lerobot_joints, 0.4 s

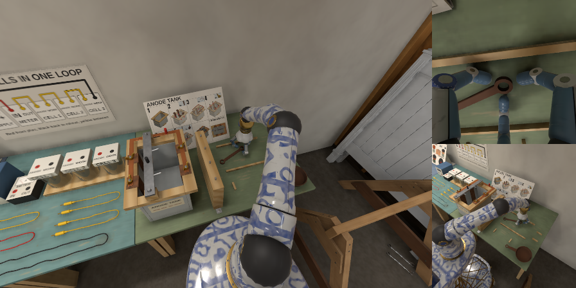R joints 37 66 29 69 -33 53 125, 605 -207 -1, 0 0 -100, -61 -80 0, 43, tips 0 -30 133, 25 15 132, -26 15 132. Torso joints 531. Base. Camera 15 128 774, 64 -19 -74, -29 -96 0
{"j1.pos": 36.5, "j2.pos": 65.9, "j3.pos": 28.9, "j4.pos": 68.8, "j5.pos": -33.2, "j6.pos": 53.2, "j7.pos": 124.8, "grip.pos": 30, "thumb_x.pos": 0.0, "thumb_y.pos": -29.8, "thumb_z.pos": 132.7, "index_x.pos": 25.4, "index_y.pos": 14.9, "index_z.pos": 132.3, "middle_x.pos": -25.7, "middle_y.pos": 14.8, "middle_z.pos": 132.3, "t1.pos": 531.0, "forward.pos": 0.0, "left.pos": 0.0, "turn_left.pos": 0.0}

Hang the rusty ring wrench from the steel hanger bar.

{"j1.pos": 36.2, "j2.pos": 65.9, "j3.pos": 28.9, "j4.pos": 68.7, "j5.pos": -33.0, "j6.pos": 53.4, "j7.pos": 125.0, "grip.pos": 31, "thumb_x.pos": 0.0, "thumb_y.pos": -30.3, "thumb_z.pos": 133.2, "index_x.pos": 25.7, "index_y.pos": 15.2, "index_z.pos": 132.9, "middle_x.pos": -26.1, "middle_y.pos": 14.8, "middle_z.pos": 132.3, "t1.pos": 530.9, "forward.pos": 0.2, "left.pos": 0.1, "turn_left.pos": 0.0}
